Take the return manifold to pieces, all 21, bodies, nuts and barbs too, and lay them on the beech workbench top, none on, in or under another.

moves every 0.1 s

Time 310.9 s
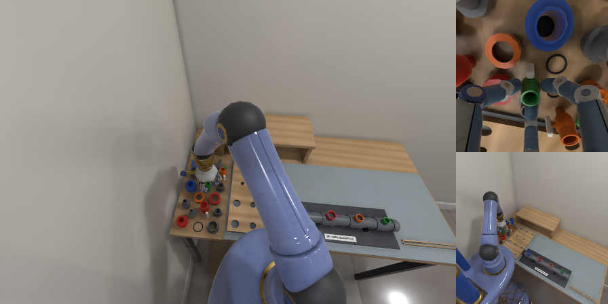C552 R480697358500600500533500594031t500476646i520511646m479511646e508568320

Rt500499501i502502501m499502501
Rt500499501
hold
Rt500499500
R501498499
R501488498500496500500
R502477496500490500500m499501500
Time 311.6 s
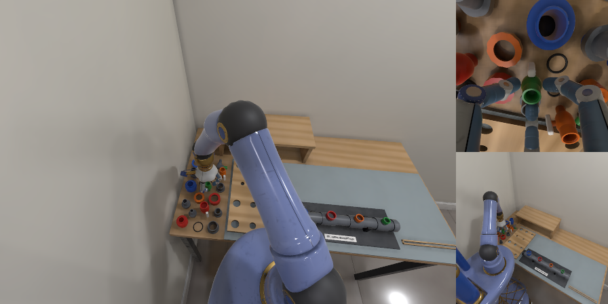C552 R481695357500600500531500595034t500474647i522512646m479512646e509566319

R506476490500475500500
R510482483500459500500
R511488480500451500500
R511492479500448499500
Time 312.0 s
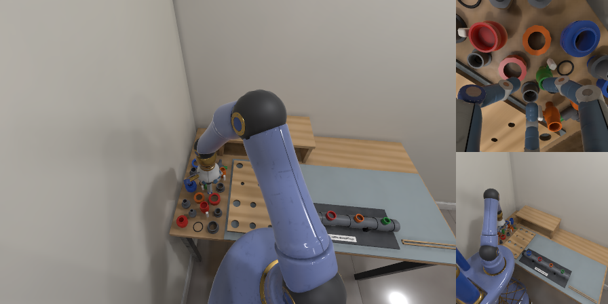C552 R484687351500600500481500598035t500474647i522512646m478513646e517558316

R511494480500448499500
R511494480500449499500
R512494479499449499500
R511495479499449499500t500497500i503502500m497501500
